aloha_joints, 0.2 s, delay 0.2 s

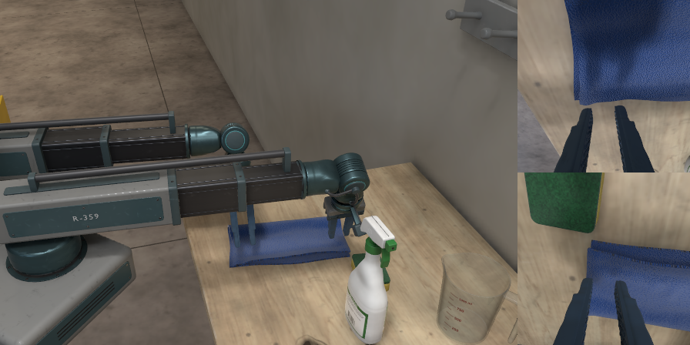R joints 50 104 94 21 -85 -91, 511 -593 61, 33 16 -93, -62 78 -8, 24. L joints -53 112 143 21 -88 -86, 379 -416 61, -27 -25 -93, 66 -75 1, 24. Torso joints 694. Camera -426 -913 880, 72 41 -56, 49 -87 -1
[-0.931, 0.112, 0.143, 0.371, -1.528, -1.498, 0.30, 0.879, 0.104, 0.094, 0.368, -1.485, -1.587, 0.30, 0.694]

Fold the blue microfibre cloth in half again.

[-0.930, 0.112, 0.143, 0.371, -1.528, -1.498, 0.30, 0.878, 0.105, 0.094, 0.368, -1.485, -1.586, 0.30, 0.705]
